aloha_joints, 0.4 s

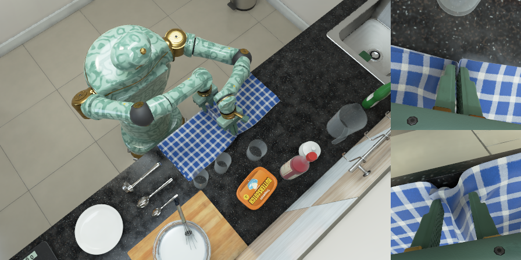R joints 135 -21 -100 79 -100 92 -111, 418 184 45, 23 1 -97, -1 100 1, 33. L joints 98 41 -65 109 109 -122 -78, 593 189 58, 44 -1 -90, -1 -100 1, 4. Torso joints 189. Camera 807 -209 1280, -26 21 -94, 64 77 -1
[1.703, 0.719, -1.130, 1.908, 1.901, -2.130, -1.356, 0.04, 2.353, -0.365, -1.743, 1.380, -1.738, 1.613, -1.938, 0.30, 0.189]

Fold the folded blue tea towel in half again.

[1.701, 0.720, -1.130, 1.909, 1.899, -2.129, -1.357, 0.05, 2.348, -0.364, -1.753, 1.363, -1.738, 1.611, -1.955, 0.59, 0.190]
